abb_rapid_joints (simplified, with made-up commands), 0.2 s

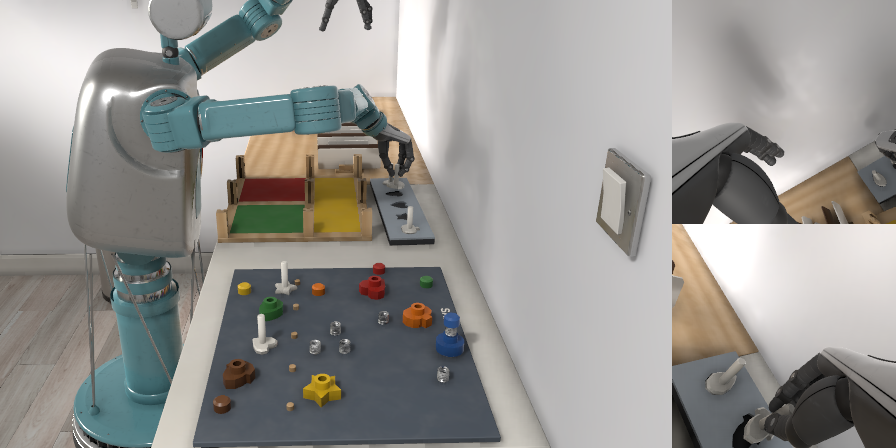R joints 115 29 -106 94 59 -58 68, 646 -96 81, 8 0 -100, 98 18 7, 3, tips 16 37 124, 21 55 125, 4 55 125. L joints 128 12 -56 72 66 -115 51, 561 81 413, 0 0 -100, -100 0 0, 96, tips 15 12 123, 21 -106 124, 4 -106 125. Torso joints 181. Base. Camera 103 -1614 652, 23 88 -41, 97 -25 0
T_ROB_R: MoveAbsJ [114.8,28.7,-106.1,94.2,59.4,-58.0,68.3], v10, fine, tool0;
T_ROB_R: g_MoveTo 2.5;
T_ROB_R: Set_thumb [16.0,37.3,124.2];
T_ROB_R: Set_index [21.2,55.0,125.0];
T_ROB_R: Set_middle [3.8,54.5,125.3];
T_ROB_L: MoveAbsJ [128.3,12.0,-55.6,72.5,66.3,-114.9,51.2], v10, fine, tool0;
T_ROB_L: g_MoveTo 96.0;
T_ROB_L: Set_thumb [15.2,12.0,123.1];
T_ROB_L: Set_index [21.2,-105.7,124.2];
T_ROB_L: Set_middle [4.1,-106.2,125.3];
Set_torso [180.7];
Set_base [0.0,0.0,0.0];

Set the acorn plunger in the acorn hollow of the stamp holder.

T_ROB_R: MoveAbsJ [114.0,28.5,-106.3,94.2,58.3,-57.6,69.0], v40, fine, tool0;
T_ROB_R: g_MoveTo 0.0;
T_ROB_R: Set_thumb [15.1,44.2,122.0];
T_ROB_R: Set_index [20.7,51.9,123.9];
T_ROB_R: Set_middle [3.9,49.8,122.9];
Set_base [0.0,-0.1,0.0];
